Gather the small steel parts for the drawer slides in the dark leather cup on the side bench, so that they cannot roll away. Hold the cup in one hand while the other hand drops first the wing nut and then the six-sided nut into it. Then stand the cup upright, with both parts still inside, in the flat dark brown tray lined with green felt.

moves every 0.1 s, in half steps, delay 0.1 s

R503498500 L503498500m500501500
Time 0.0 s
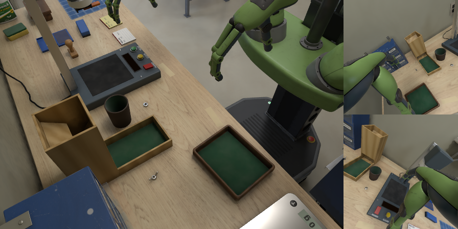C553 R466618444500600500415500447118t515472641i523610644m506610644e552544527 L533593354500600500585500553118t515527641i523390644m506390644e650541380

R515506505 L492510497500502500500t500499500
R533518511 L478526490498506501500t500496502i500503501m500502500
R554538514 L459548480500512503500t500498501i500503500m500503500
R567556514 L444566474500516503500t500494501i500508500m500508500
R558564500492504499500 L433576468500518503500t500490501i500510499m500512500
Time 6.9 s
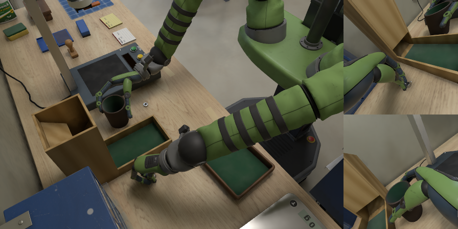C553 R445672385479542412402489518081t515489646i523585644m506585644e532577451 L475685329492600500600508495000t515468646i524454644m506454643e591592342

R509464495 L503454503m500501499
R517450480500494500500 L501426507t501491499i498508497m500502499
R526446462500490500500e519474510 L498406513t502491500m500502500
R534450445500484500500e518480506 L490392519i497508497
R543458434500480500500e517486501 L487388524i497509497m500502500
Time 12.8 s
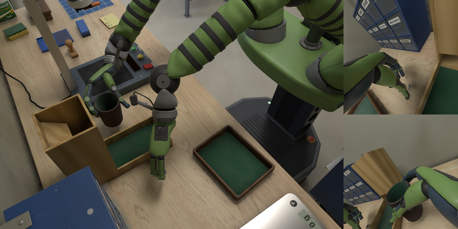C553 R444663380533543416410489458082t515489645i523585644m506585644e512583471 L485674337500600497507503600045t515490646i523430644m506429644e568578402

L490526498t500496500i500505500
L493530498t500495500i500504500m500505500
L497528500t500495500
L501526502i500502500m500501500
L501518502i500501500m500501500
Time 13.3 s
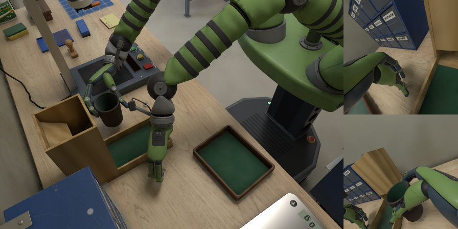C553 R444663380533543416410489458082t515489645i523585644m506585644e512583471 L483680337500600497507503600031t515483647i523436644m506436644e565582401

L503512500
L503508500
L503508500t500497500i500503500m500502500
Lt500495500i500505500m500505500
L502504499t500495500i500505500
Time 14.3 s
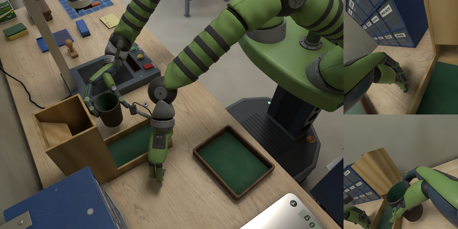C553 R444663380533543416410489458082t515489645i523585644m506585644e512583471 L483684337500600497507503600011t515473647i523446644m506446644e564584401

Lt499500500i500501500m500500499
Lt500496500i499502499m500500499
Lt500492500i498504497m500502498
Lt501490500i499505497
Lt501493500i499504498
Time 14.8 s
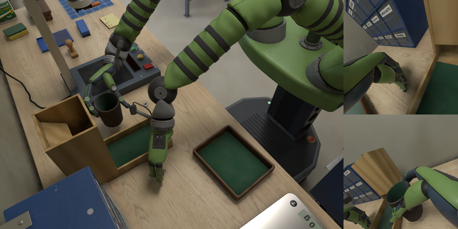C553 R444663380533543416410489458082t515489645i523585644m506585644e512583471 L483684337500600497507503600008t515471646i523448644m506447643e564584401

Lt501495500i499503499
L501494502
L503476500
L501454502500502500500
L497432505500508500500
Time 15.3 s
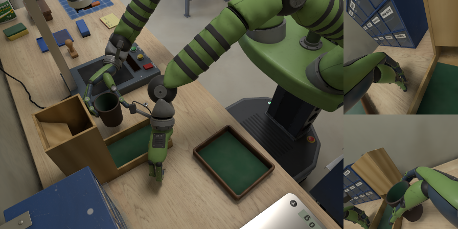C553 R444663380533543416410489458082t515489645i523585644m506585644e512583471 L483681337500600497507503600008t515471647i523448644m506447643e564584401

L492422512498518501500
L487424519498528501500
L482432526497536503500
L478436529497542503500
L475440532497544503500
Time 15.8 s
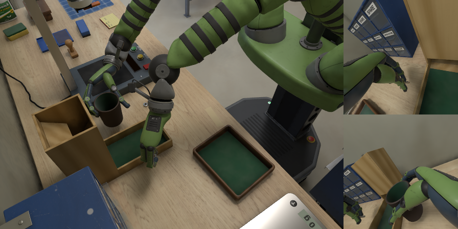C553 R444663380533543416410489458082t515489645i523585644m506585644e512583471 L479666341498600496525505597008t515471647i523448644m506447643e570575401

L473442533500544503500
L472446537500544503500
L470448539498542504500
L468450540497542503500
L467454544497544503500
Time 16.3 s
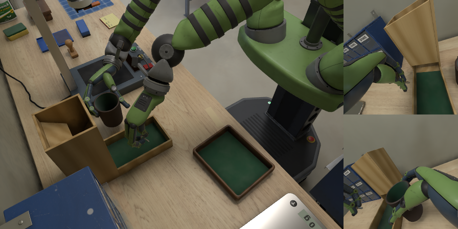C553 R444663380533543416410489458082t515489645i523585644m506585644e512583471 L472653349495600495556507582008t515471647i523448644m506447643e577567399

L464456547498544504500
L462462548498544504500
L461468549498544504500
L460476552500544503500
L460482552500544503500i500504498
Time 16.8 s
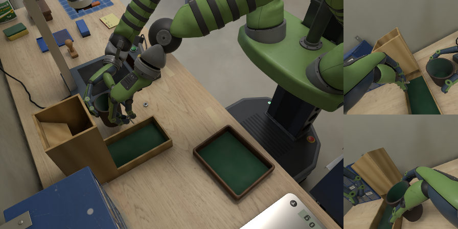C553 R444663380533543416410489458082t515489645i523585644m506585644e512583471 L463645360491599495581510558008t515471647i523448644m506447643e581565393

L458488552498542504500
L456494553498542504500t501494500
L455498555498542504500t501493500i499504499
L455500552498542504500
L459506548500540503500t501492500i499505498
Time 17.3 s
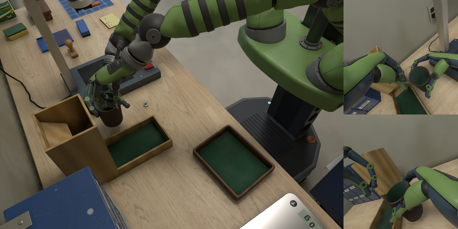C553 R444663380533543416410489458082t515489645i523585644m506585644e512583471 L452643372488599497595512527008t515470647i524448644m506447643e578570386

L465512543500536503500i499506498m499504499
L472518535500524503500
L477520528i498506498
L486514520t500495500i498505499m500502500
L495506510
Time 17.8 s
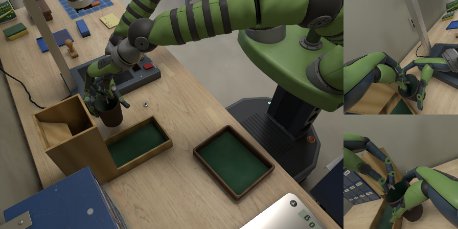C553 R444663380533543416410489458082t515489645i523585644m506585644e512583471 L444647381486599499599514508006t515470647i523448644m505449643e572579382

L501500502500500500500i499505498
hold
hold
L500504500
L500510500t501496500i499503499m500501499
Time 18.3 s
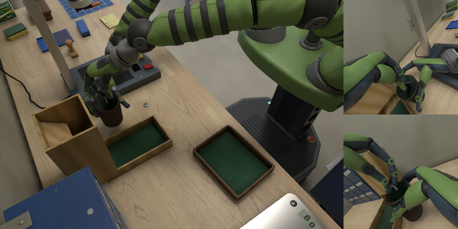C553 R444663380533543416410489458082t515489645i523585644m506585644e512583471 L443648382486599499599514507007t515470647i523449644m505449644e571580382

L497514500t500499500i500501500
L498512501t500501500i500499500m500499500
L500510503t500501500m500498500
Lt500502500i500498499m500498500
L503502500t500503500i500498499m500497500
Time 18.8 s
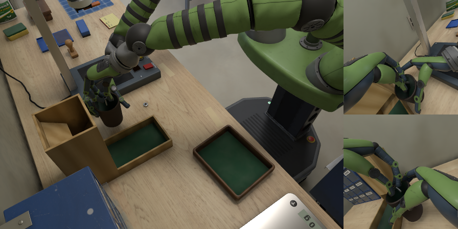C553 R444663380533543416410489458082t515489645i523585644m506585644e512583471 L442651382486599499599514507010t515472647i524447644m505447644e570581382

Lt500506500i500493500m500493500
Lt500506500i500493500m500493500
Lt500504500
hold
L504494502m501500500
L507476505
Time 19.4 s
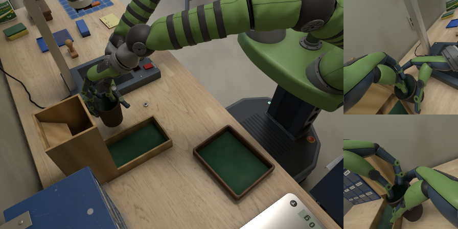C553 R444663380533543416410489458082t515489645i523585644m506585644e512583471 L442651382486599499599514507024t514478647i524439644m505439644e570581382

L512458511
L532452528
L556464547500498500500t500504500i500497500m500497500
L576490561t500506500i500495500m500494500
L581516565500496500500t500503500i500498500m500497500
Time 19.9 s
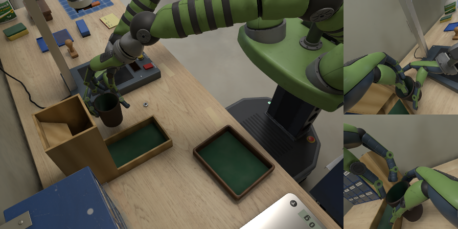C553 R444663380534543416410489458082t515489645i523585644m506585644e512583471 L447644386486599499599514508026t514479647i524438644m506439644e575574384

L575548560t501506499i500494500m500494500
L563570552500496500500t501506499i500494500m500494500
L549588539
L540594532499496498500
L532590522
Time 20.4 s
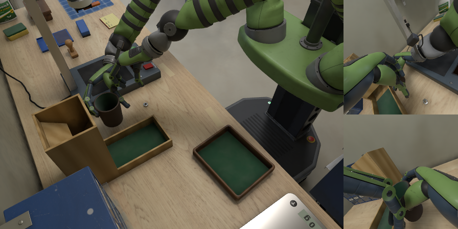C553 R444663380534543416410489458082t515489645i523585644m506585644e512583471 L462655399486599499598515510042t515487646i524430644m506429644e582563397

L524578516
L518564511500498500500
L512550508
L508530503
hold
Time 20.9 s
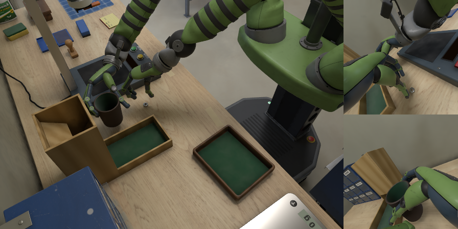C553 R444663380533543416410489458082t515489645i523585644m506585644e512583471 L467673402486599498598514512043t515487646i524429644m506429644e578565409

hold
L503498500
hold
L501500502t499498500i499503500m500503500
L501508504i499501500m500501500
L501518507t500494500i499503499m500502499
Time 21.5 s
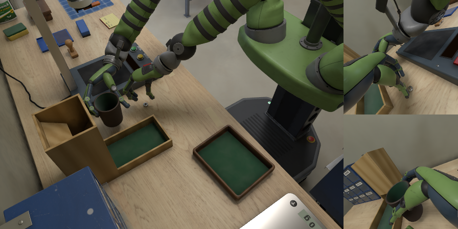C553 R444663380533543416410489458082t515489645i523585644m506585644e512583471 L467675403486599498598514512041t515486646i523431644m506430644e577566410

L501528507t500496500i500504500m500505500
L501532504t500497500
L500530503i501503501m500504501
L501526502t500497500i500501500m499500500
L501520502t500494500i500503499m500501499
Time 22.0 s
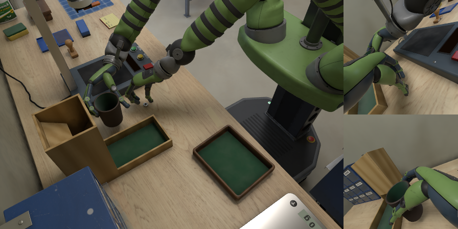C553 R444663380533543416410489458082t515489645i523585644m506585644e512583471 L467681404487599498598514512031t515481647i523435644m506436644e574569414

L503514500t500501500i500502500m500502500
L503510500
L503506500t500497500i500501500m500502500
Li500505500m500505500
L502502499m500505500
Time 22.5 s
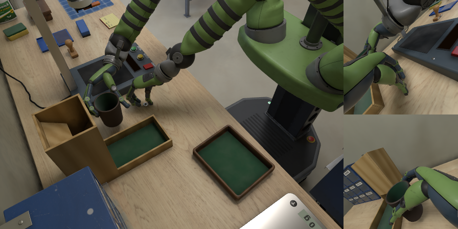C553 R444663380533543416410489458082t515489645i523585644m506585644e512583471 L467684404486599498598514512026t515478647i523438644m506438644e573571415

L502502499t500495500i500505500m500505500
Lt500495500i500505500m500505500
Lt500495500i500505500m500505500
Lt500495500i500505500m500505500
Lt500501500i500505500m500501500
